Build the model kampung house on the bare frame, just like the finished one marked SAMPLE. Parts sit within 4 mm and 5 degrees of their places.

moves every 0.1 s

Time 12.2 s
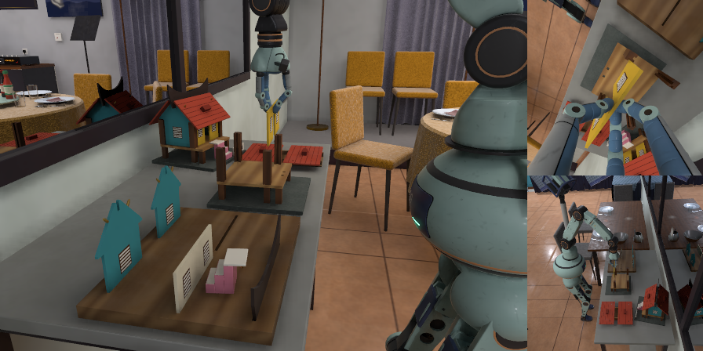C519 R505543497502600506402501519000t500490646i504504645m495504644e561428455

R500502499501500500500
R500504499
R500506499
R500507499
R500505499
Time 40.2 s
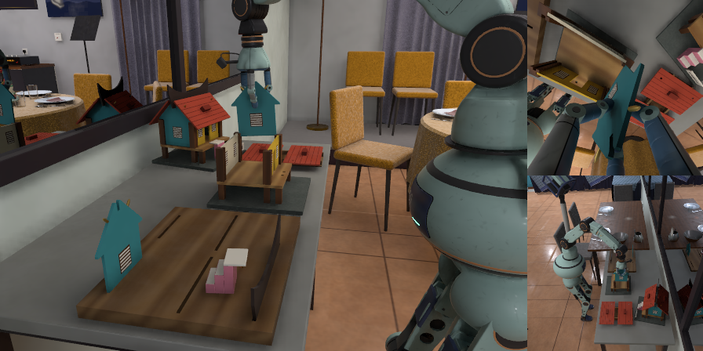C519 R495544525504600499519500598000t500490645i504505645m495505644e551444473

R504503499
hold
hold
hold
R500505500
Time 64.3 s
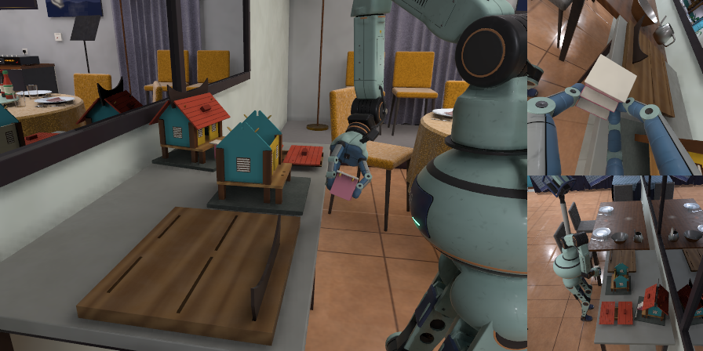C519 R541582466449557435415478547030t500445647i506503645m493503646e568460501

R497504532499549489500t500508498i500501500m503501499
R494504532499549488500t500512498m505501499
R490505533499548486500t500516496i499500500m506500498
R485506536499547484500t500518497i497496499m505496498
R479507542498545483500t500518497i495491496m503493497
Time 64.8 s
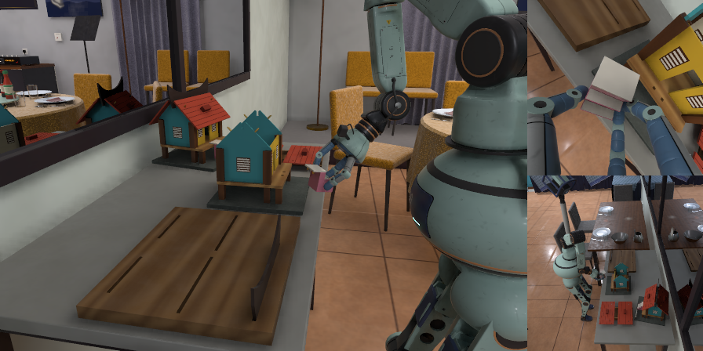C519 R537585484431571486474493596032t500450645i508509648m494509647e572454499

R475506545497539484500t500516499i493485494m503487495
R474504541497529488500
R477504531498519493500
R484507518499510496500t500502501i498493497m502493497
R490509508500504498500t500503501i498491495m504490495
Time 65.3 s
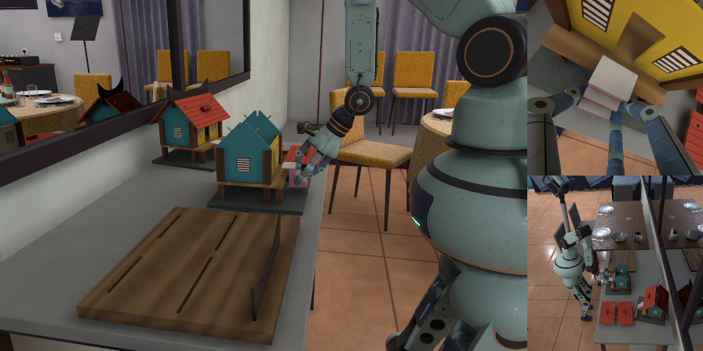C519 R526589503445583512520499598031t500447646i506506647m493506647e560450489

R495506503t500507502i497489494m505488495
Rt500513501i496489494m507489494
Rt500519499i495491494m508491494
Rt500525496i493493495m508492495
hold
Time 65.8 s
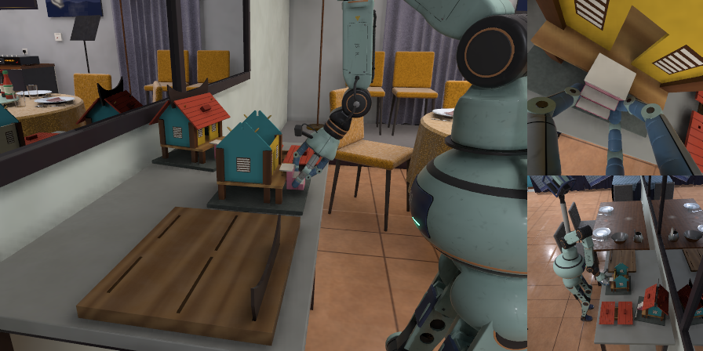C519 R525591504446583513521498598030t500446647i507504645m495504646e559452489

hold
R500500499500501500500t500505499i498499499m500498499
Rt500507499i496497499m500496498
R500500500t500510499i494495498m500494497
Rt500514499i493492497m502492496
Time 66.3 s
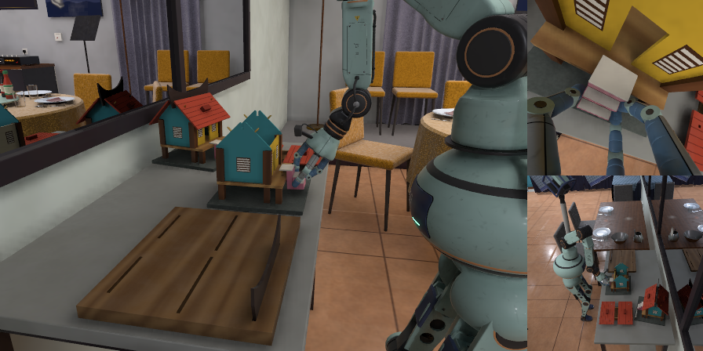C519 R525591504446583514522498598031t500446646i505505646m492505646e559452489

Rt500516499i493490496m504490495
R500501500499500501500t500519498i494489495m507489494
R500504500497500502500
R501505500497500502500
R501505500
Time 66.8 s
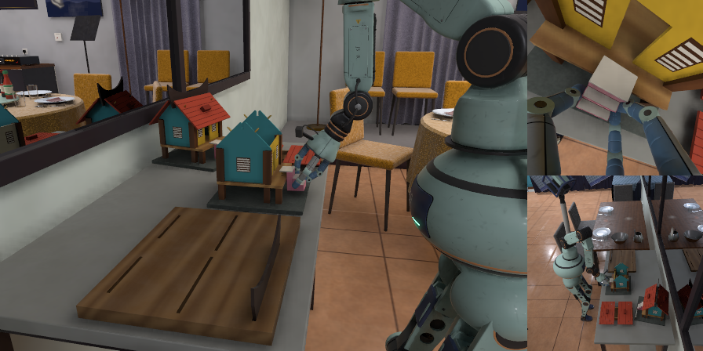C519 R525592504444582511522501598031t500446646i504505647m491504646e559454491

R500505500
R499505500
R499505500
R500505500
R500504500
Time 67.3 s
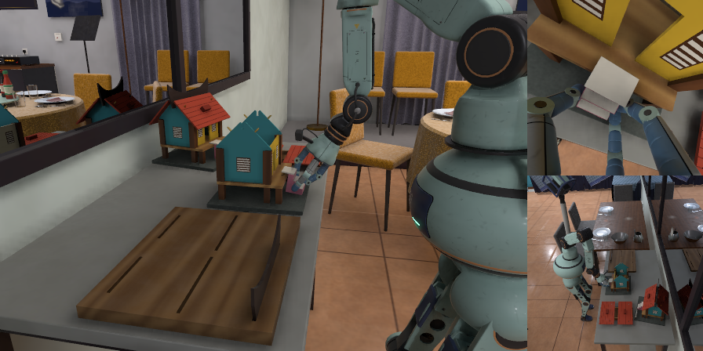C519 R525594504444582511522502598030t500446646i504504647m492504646e559456492

R500503499t500505500i501498498m503498499
Rt500508500i502497497m505497499
R500503500500499500500t500511500i503496497m507496498
Rt500515500i501493496m504496498
Rt500518499i497491496m503494497
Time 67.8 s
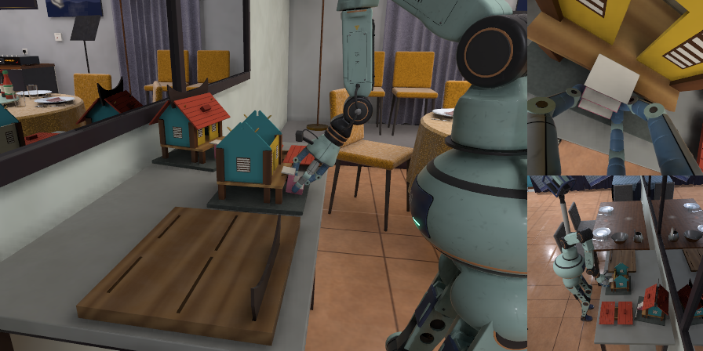C519 R525595504444582510521502598031t500447647i510506645m496506646e559457493

Rt500520499i493489496m501491497
R500497500
R500492500
R500492500t500502499i496497499m499496499
Rt500503498i494494498m499493498
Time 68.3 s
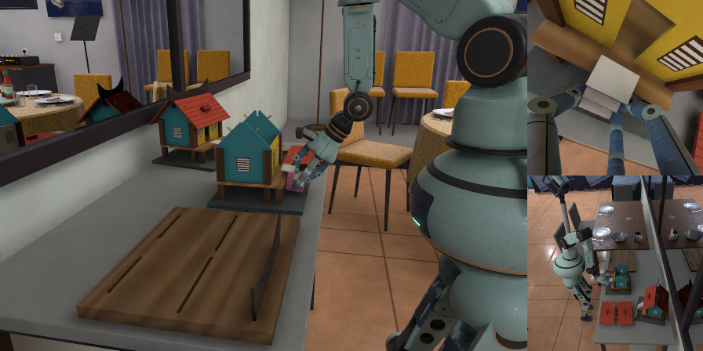C519 R525593504444582511521502598032t500446647i507506647m494506646e559455492

Rt500505497i492491496m500490496
Rt500510497i492490495m502494498
R500499500t500515498i493490494m503498499
Rt500520499i495491494m507499498
hold
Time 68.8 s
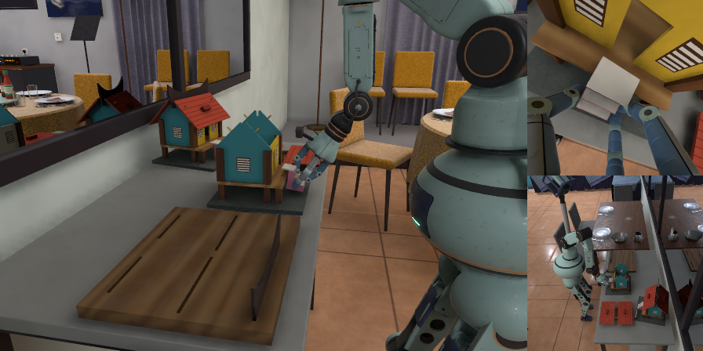C519 R525592504444582511521502598031t500447645i505505646m492506647e559454491

Rt500507502i502498498m504498498
Rt500508503i502495497
Rt500510503i501492496
Rt500513501i498490496m502495498
R499500499500500498500t500515499i495487496m502493498
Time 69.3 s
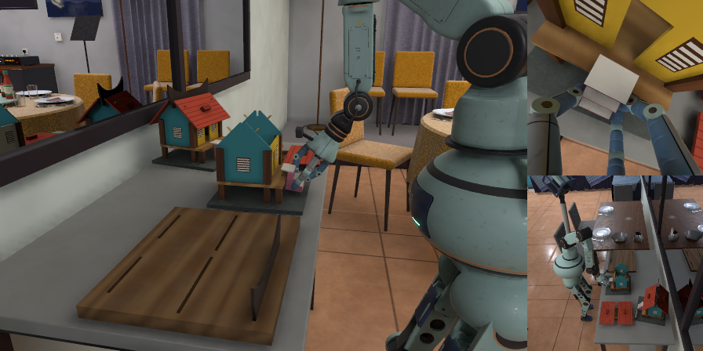C519 R525592504444582511521502598031t500447649i508506645m494506646e559454491

R498500499500500494500t500517496i493486496m502490497
R498499499501499492500
R498498498501499493500
R499498498501499495500t500505498i498497498m503497498
Rt500508498i498497497m505495497
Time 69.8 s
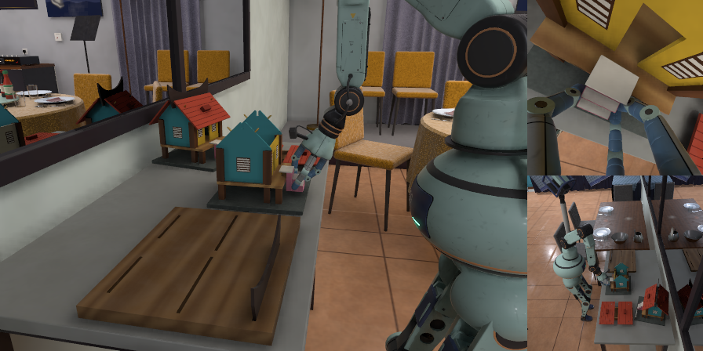C519 R524592503453588511519498598031t500445646i506505646m493505647e557451487

R499500500500500499500t500512497i497495495m506495495
Rt500515498i496494495m503497498
Rt500518499i495492495
Rt500521499i494490495m503494497
hold
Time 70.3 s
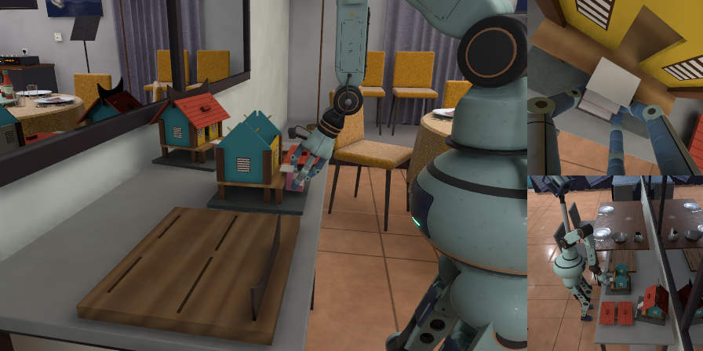C519 R524592503454588511520498598031t500449646i506507645m493507647e557451486

hold
R501501502498501499500t500502501i498494500m503493498
R501502504497501498500i498490499m504490496
R501502503t500504500i497487498m506487495
R500503501t500509499i496487496m508486493
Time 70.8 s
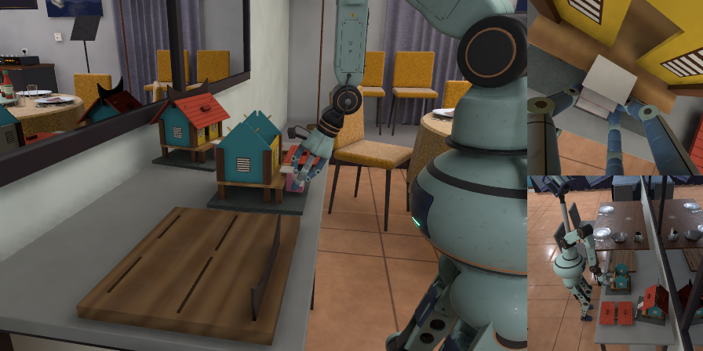C519 R525593504455589509520500598031t500443647i506502647m493502646e557451487

R500505500t500516498m509488493
R499506500t500523496i495492494m510491492
R500505500
R500504499
Rt500509501i497502498m501501499
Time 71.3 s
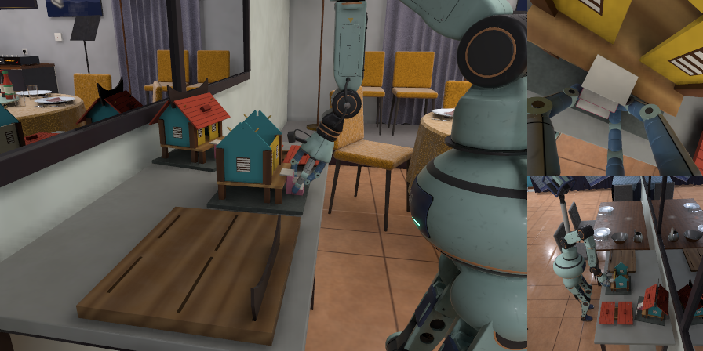C519 R525595504455589509520500598030t500445646i507503646m495503646e556453488

Rt500513502i496502497m500501499
Rt500517502i494501496
Rt500520501i493497496
Rt500521499i492493496m501496499
Rt500520496i491489495m503491498
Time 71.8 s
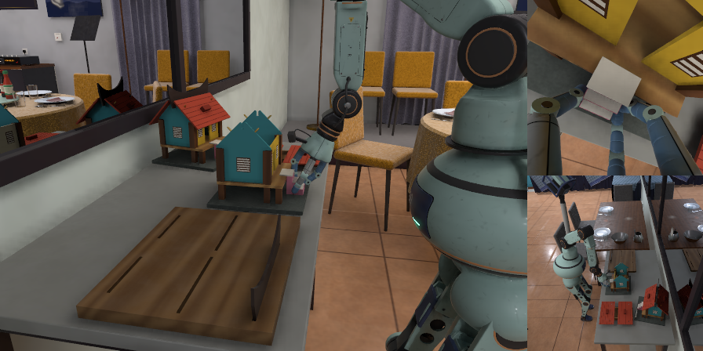C519 R525595503455589508520501598031t500449649i506508646m493508646e556453488

Rt500490499i506504500m494503500
Rt500474496i509505499m491505499
Rt500470493i508506499m492506499
Rt500480496i506503500m495503500
Rt500498501i507502503m500499501
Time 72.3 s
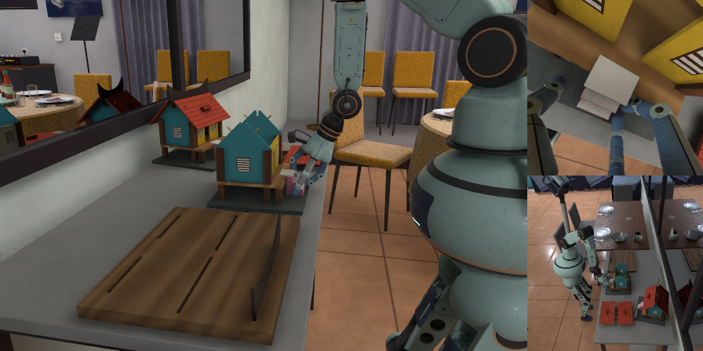C519 R525595504455589509520500598061t500419643i511511644m485512645e556453488

R499500501t500507504i507500505m502498501
Rt500508503i506497504
Ri506495504
Rt500502500i505495502m501499500
Rt500501500i504495501
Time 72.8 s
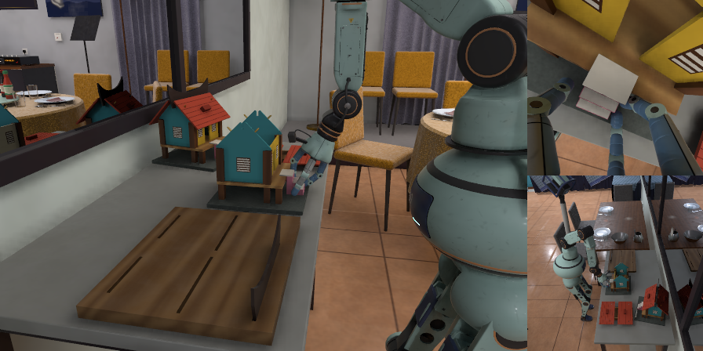C519 R525595504455589509521500598053t500428647i513508648m487510646e556453488

Ri503496498
Ri502499497
Ri504503498
R499498500i504506498
R501487500i505508500
R503477501i506509503
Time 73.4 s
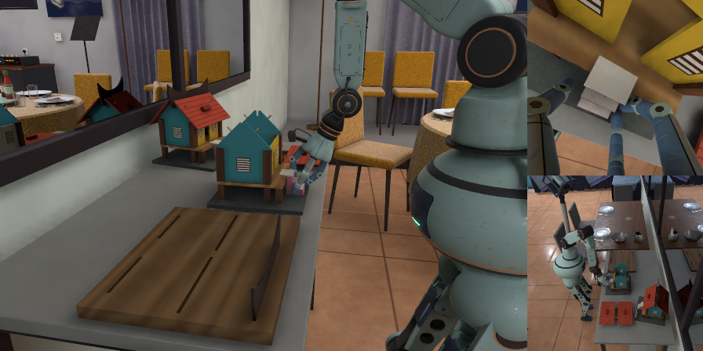C519 R525593504455589509521500598053t500428647i511511643m488510646e557451487

R504474499i504505505
R503477495500499499500t500502500i500498503m500499500
R500481483499497500500t500503500i498494501
R496483469497494500500t500503500i498493499m499498500
R490484455496489500500t500502500
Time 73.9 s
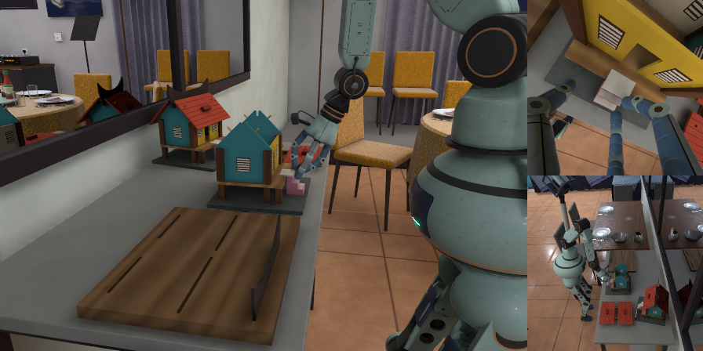C519 R525581497455589506516502599052t500431647i514510647m487509646e561440478

R486485446495485499500
R485487441492479498500t500501500i499499500
R484488439491472496500
R485490441492467493500
R485492442494464490500
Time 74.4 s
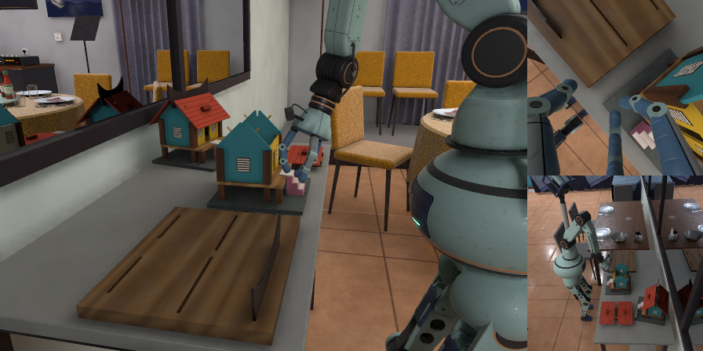C519 R519575468462590481480512597050t500432647i513508647m487508646e557434463

R484494442498461487500
R483495440504458486500
R483497438510458489500
R483499435514461493500
R485502436514467498500
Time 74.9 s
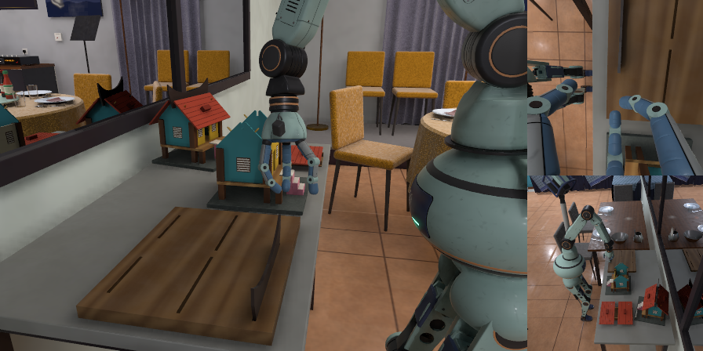C519 R511572432504597478419516557050t500432647i513508647m487508646e547434439

R485503436514471502500
R486506436511477505500
R486508438507484505500
R487512445505489504500
R490514457503493504500
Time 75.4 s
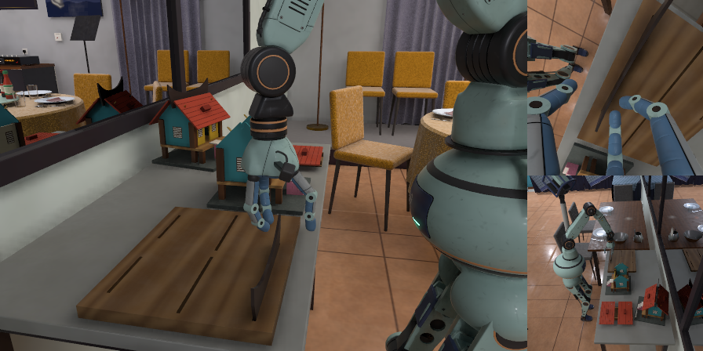C519 R504575402503600498403504525050t500432647i513508647m487508646e542438414

R493516472501496503500
R496516487
R498511496
R500504499
hold
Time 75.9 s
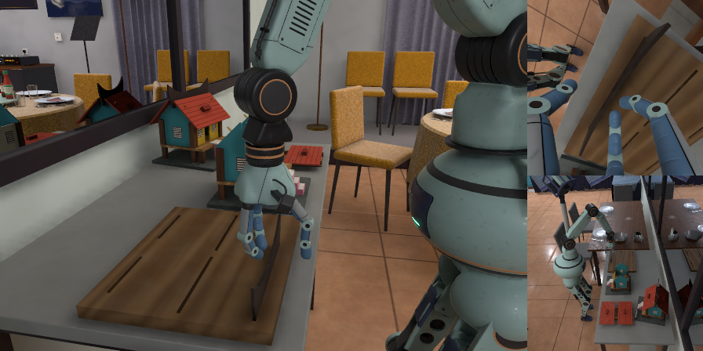C519 R501583392500600500402500520050t500432647i513508647m487508646e539443407

hold
hold
R500512501500499500500t500507500i506503500m494503500
R501524501t500520500
R501527500t500519500
